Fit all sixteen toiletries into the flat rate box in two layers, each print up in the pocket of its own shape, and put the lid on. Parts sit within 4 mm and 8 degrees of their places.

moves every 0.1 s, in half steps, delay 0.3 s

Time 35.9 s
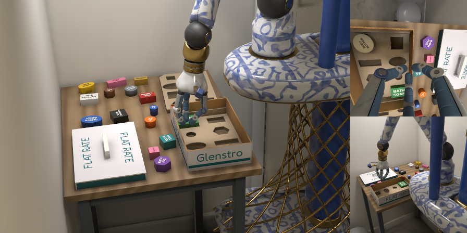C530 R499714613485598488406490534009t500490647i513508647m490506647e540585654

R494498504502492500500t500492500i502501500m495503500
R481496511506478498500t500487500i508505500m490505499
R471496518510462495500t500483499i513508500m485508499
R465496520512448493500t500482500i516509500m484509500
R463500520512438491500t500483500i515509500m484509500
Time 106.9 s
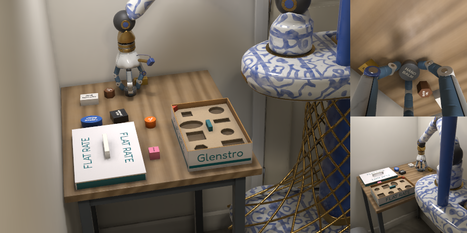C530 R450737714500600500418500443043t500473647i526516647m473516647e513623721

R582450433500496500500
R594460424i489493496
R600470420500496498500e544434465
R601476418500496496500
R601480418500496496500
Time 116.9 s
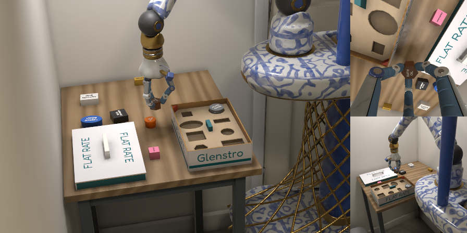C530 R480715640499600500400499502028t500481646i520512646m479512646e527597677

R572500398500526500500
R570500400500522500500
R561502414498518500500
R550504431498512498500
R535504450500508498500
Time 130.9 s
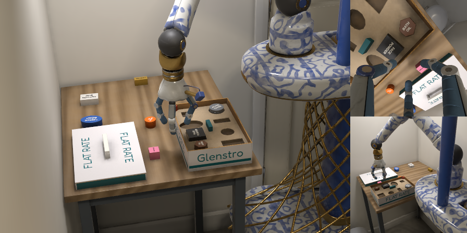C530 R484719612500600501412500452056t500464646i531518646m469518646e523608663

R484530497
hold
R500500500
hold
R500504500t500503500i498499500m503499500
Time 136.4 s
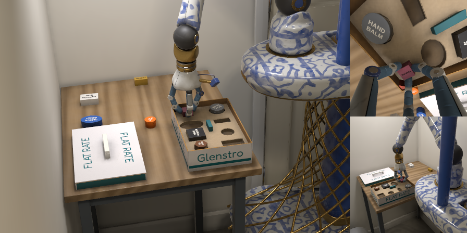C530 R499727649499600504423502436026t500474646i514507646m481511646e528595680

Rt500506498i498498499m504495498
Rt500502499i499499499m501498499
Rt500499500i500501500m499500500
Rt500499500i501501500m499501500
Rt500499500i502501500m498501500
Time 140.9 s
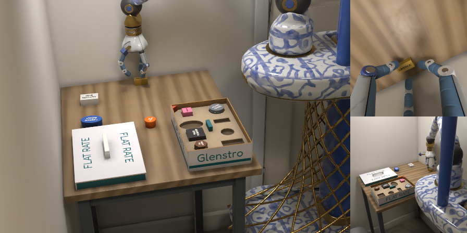C530 R456731732500600500436500577047t500469647i527515646m473516647e516615720

R500536498t500505500i496498500m504498500
R500520498t500505500i496498500m504498500
R500508500t500505500i496498500m504498500
Rt500505500i496498500m504498500
Rt500505500i496498500m504498500
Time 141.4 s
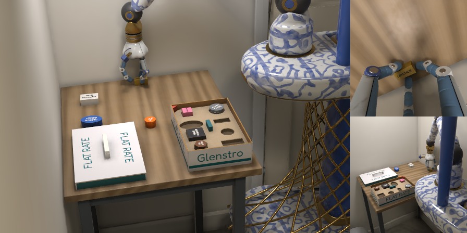C530 R456737732501600500436500577034t500476647i522513647m478513647e514620720

Rt500505500i496498500m504498500
Rt500501500i496497500m500499500
R502496500t500502499i498498499m503498499
R504476496t500506497i494496496m507495496
R507456490t500508496i493496496m510494495
R526448462502500500500t500507497
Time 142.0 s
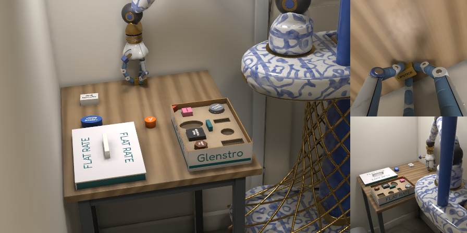C530 R456738732500600500436500577025t500481647i518510647m481511647e514620720

R542448435
R559454414504500498500
R567464404504500496500
R570472398504500496500
R572476396504500496500e534452438
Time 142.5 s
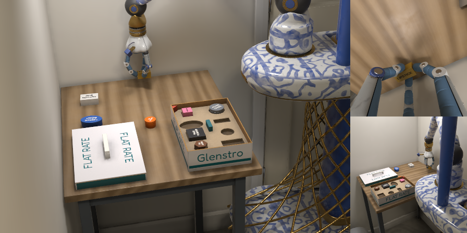C530 R461727725500600501436499577022t500482646i517509646m482511646e519608715

R572478396506500496500e534458438
R572482396506500494500
R572484394506498494500
R572486394
R572488396504500496500
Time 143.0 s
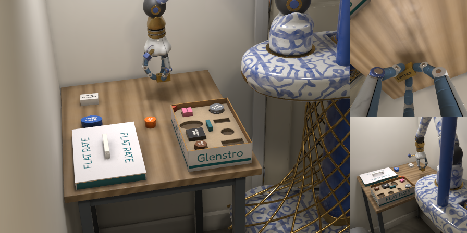C530 R481719695502600506436496577022t500482646i517509646m482511646e531591694

R572490396506500496500
R572492396506500496500i493498497m508494496
R572494396504500496500
R570496398504500496500
R566496402504500496500
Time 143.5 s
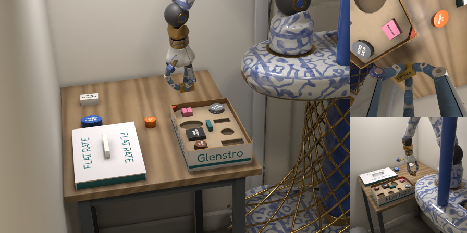C530 R499716669504599511436495576022t500482646i517509646m482511646e539586679

R557498417
R546502433500500498500
R533504452500500498500e503508480
R522504469
R509502485
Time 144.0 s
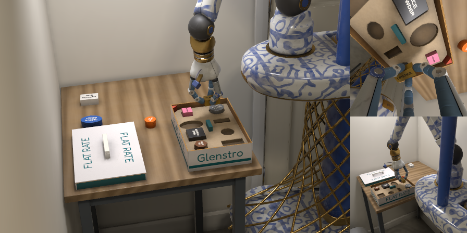C530 R517715643507599515436493576022t500482646i516510646m482510646e547586665

hold
Ri495497498m508494496
R500498500
hold
hold
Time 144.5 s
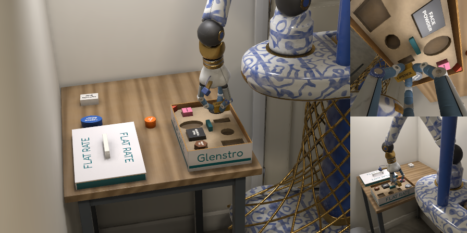C530 R522716635508599515435493576022t500482646i516510646m482510646e548587661

R502508508486500505500
R503518514473500510500
R503524514478498507500
R502526506
R502530500
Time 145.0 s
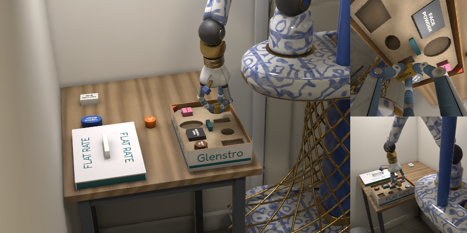C530 R523717636504600505436499577022t500482646i516510646m482510646e548585665

R500530500
R500526502
R500522500
R500512500
R500504500
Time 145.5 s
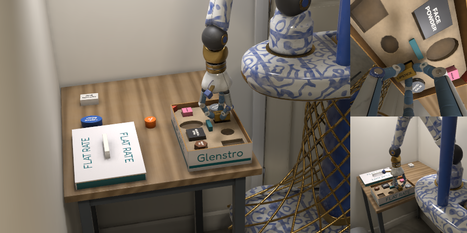C530 R523725637503600502435501576022t500482646i516510646m482510646e544588663

hold
hold
Rt500503499i497499499m504497498
Rt500501500i499500500m501500500
Rt500499500i501500500m499500500
Rt500498500i502501500m499501500
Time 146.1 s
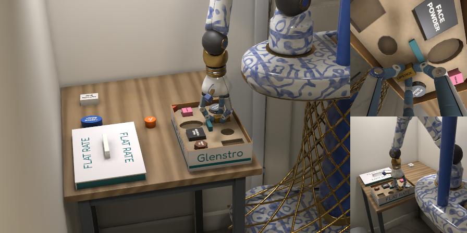C530 R523727637503600502435501576022t500482646i516510646m482510646e543590661

Rt500498500i502501500m498501500
Rt500498500i502501500
Rt500498500
Rt500497500m500499500
hold
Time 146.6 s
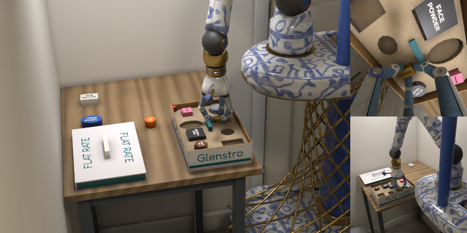C530 R523727637503600502435501576027t500479647i518511646m480512647e543590661

Ri501501501m501500500
R500490500
R500474500
R500464500
R500460500
R498468500
Rm499500500
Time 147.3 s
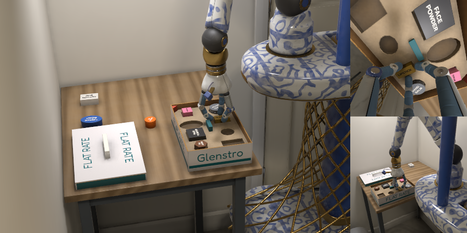C530 R523723637503600502435501576031t500476647i520512647m480512647e545587664

R500498500
hold
hold
R472494506500496500500t500495500i505502500m496502500
R441490513500490502500t500490500i509505500m491505500
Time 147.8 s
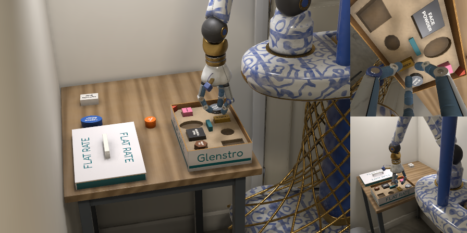C530 R523718637503600502435501576031t500476647i520512647m479512647e548585666

R411494521498482502500t500485500i513507500m487508500
R389498527498476504500t500484500i515508500m485509500
R377502529498470504500
R374506529498466506500e436538534
R373510529500462508500e436544534
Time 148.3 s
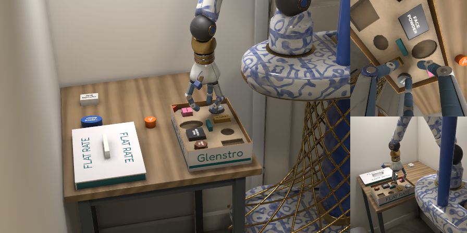C530 R508717640502600501428500569055t500464647i530517647m469518647e540588671

R373512529500460508500e440550532
R375514529498458508500
R375516529500458508500
R375518529500460508500
R375520529500462508500
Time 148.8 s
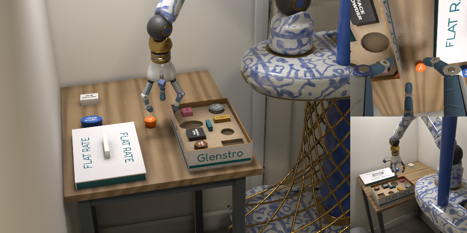C530 R474719648497600501409497541073t500456647i539522647m461523647e523601680

R377524529500464508500
R383526527500470508500
R399526522500476508500
R419524517502482508500
R443520511502488506500
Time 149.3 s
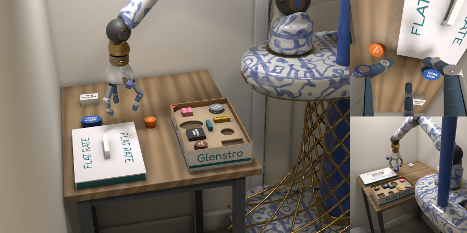C530 R444724656493600500401493509073t500456647i539522647m461523647e511618685

R464518506500494504500
R484510501
hold
R500500498
hold
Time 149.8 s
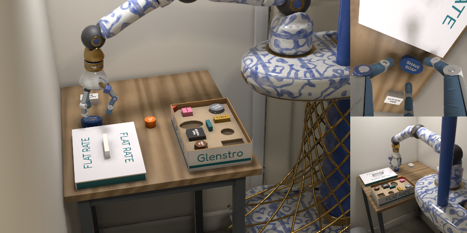C530 R424730661490599499401490494073t500456647i539522647m461523647e504641684

R498504498t500503500i497499500m502498500
R498520500t500505500i495498500m504497500
R498538500t500505500m504497500
R498536500t500502499i498499499m502499499
R500522500t500506498i493496498m507496498
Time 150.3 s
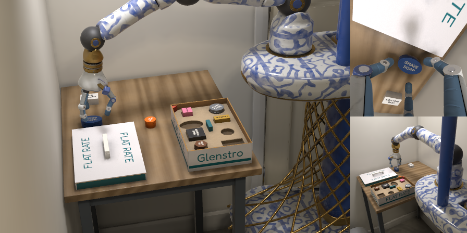C530 R423731660489599499401489494072t500456647i538522647m461522647e503641684

R500508500t500501500i499499500m502499500
hold
hold
hold
Rt500505500i495497500m504498500
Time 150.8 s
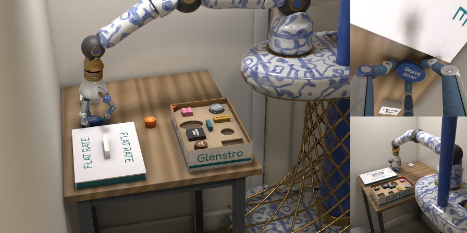C530 R423738660489599499401489494058t500463646i532518646m467518646e503647683

hold
Rt500505500m504498500
Rt500505500i495497500m504498500
Rt500502499i497499499m502499499
Rt500505498i493496497m507496498
Rt500508497i489494496m511494496
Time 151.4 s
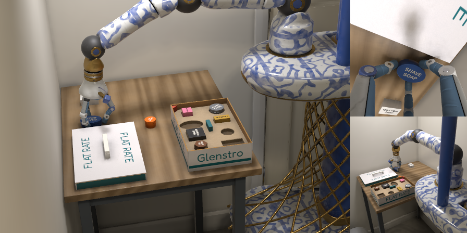C530 R423738660489599499401489494051t500467647i529517647m470517647e503646683

Ri488494496m512494496
Rt500508498
hold
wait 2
R502486500
R504464500
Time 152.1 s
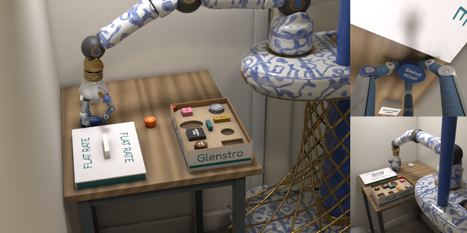C530 R423738660489599499401489494049t500468646i528516646m471516646e503647683

R524446493
R553440483500498500500
R583444473500496500500e533382514
R602454468500496498500
R612464463500496498500
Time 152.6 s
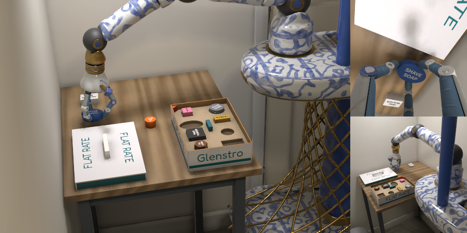C530 R429728659488599499401488494049t500468646i528516646m471516646e505632685

R616470463500494498500
R618476463500494498500
R618480463500494498500
R618484461500494496500
R618486461502494496500
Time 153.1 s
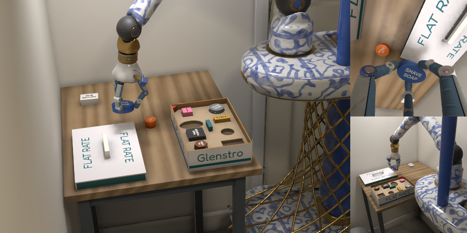C530 R455719650488599499401488490049t500468646i528516646m471516646e516609684

R616490463502494498500
R612492463500496498500e549462477
R602496468500496498500e541472482
R585500473e535480480
R563502478e525488481
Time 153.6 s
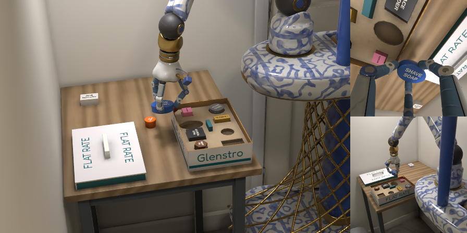C530 R489715639488599498402488485049t500468646i528516646m471516646e534591676

R543504485e515492485
R526504492500498498500e508498492
R512502497m512495497e502500498
R504500498500500498500
hold
